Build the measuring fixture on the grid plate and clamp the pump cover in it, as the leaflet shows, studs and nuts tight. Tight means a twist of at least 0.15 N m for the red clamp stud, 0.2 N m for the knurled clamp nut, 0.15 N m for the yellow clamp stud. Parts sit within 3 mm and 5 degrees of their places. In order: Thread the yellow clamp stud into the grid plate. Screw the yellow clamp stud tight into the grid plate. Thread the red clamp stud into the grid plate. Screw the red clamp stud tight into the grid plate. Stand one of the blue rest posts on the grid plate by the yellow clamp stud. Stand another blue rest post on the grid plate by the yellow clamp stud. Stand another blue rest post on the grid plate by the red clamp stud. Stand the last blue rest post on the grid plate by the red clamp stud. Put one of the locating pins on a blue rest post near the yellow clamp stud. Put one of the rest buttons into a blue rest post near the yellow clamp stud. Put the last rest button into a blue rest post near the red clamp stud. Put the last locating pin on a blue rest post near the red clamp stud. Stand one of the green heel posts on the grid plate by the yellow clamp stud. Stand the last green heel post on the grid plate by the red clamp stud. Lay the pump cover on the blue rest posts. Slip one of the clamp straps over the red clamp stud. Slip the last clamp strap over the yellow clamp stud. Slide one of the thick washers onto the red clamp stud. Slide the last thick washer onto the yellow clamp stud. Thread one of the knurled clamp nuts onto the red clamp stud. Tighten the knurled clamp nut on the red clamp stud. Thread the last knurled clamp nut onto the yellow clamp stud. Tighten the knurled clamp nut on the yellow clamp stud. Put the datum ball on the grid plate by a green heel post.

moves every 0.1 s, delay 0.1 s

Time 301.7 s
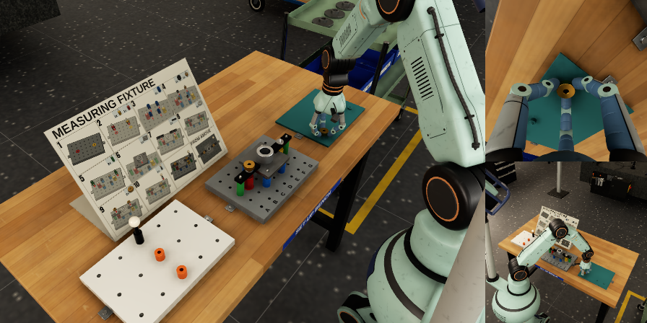C543 R563688488500600500414500551023t500480645i517509646m483510646e574561430

R486466488500490500500
R482468483500477500500
R480475481500465500500
R480481482500458500500
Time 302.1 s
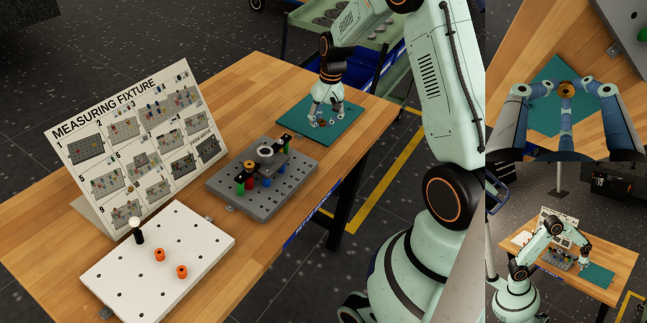C543 R558677483500600500406500535023t500480645i517509646m483510646e573554422

R482486484499457500500
R483489486499458500500
R483490486500457500500
R484491487500457500500
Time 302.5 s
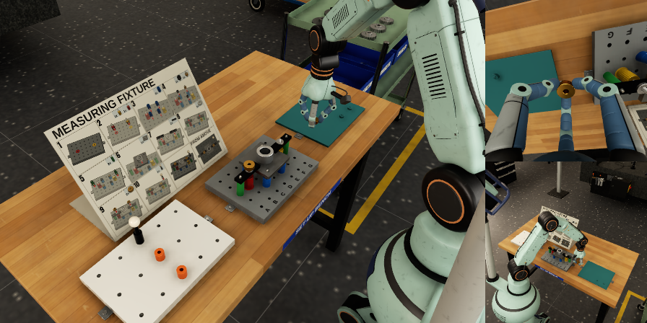C543 R549669476500600500406500465023t500480645i517509646m483510646e571549414

R485492487500458500500m514490492
R485493487500457500500
R485493487499457500500
R484493486499457500500
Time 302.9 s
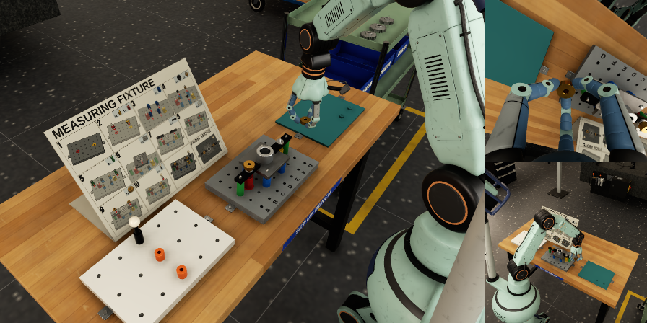C543 R542666470500600500447500415023t500480646i517509646m483509646e569547409

R483493485500457500500
R482492484500458501500
R480492483500458501500
R477493481500463500500
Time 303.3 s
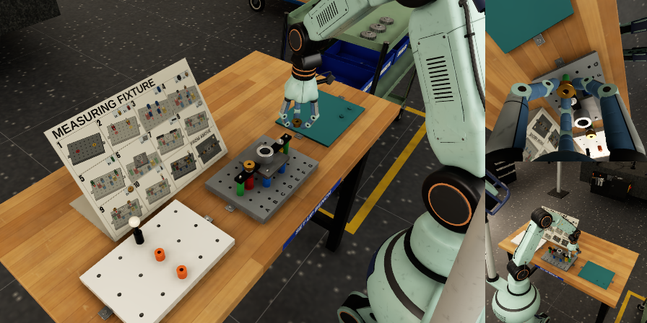C543 R535663464500600500500500400023t500480646i517509646m483509646e568545406

R475497479500471500500
R481506483500484500500
R490514490499495500500
R496513496
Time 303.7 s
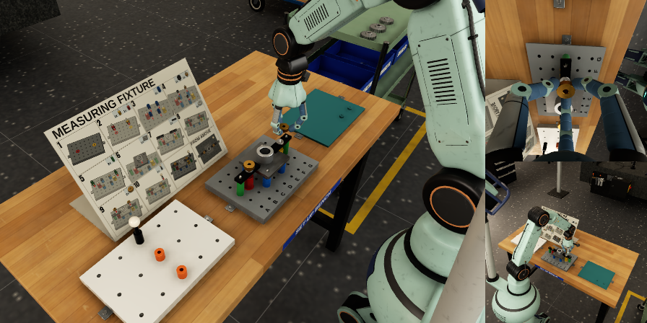C543 R525664456500600500542500409023t500480646i517509646m483509646e564545403

R499507499
hold
hold
hold
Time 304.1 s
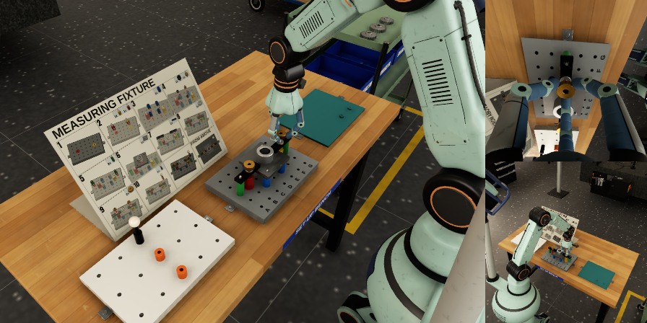C543 R524666455500600499542499409023t500480646i517509646m483509646e563546404

hold
R500501501
hold
R500502500501499500500
R500504500
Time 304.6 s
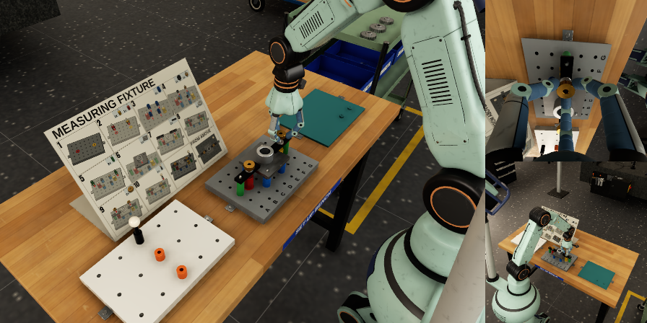C543 R524667455500600500542500409023t500480646i517509646m483509646e563546404

R500504500500500500500
R500504500
R500504500
R500505500
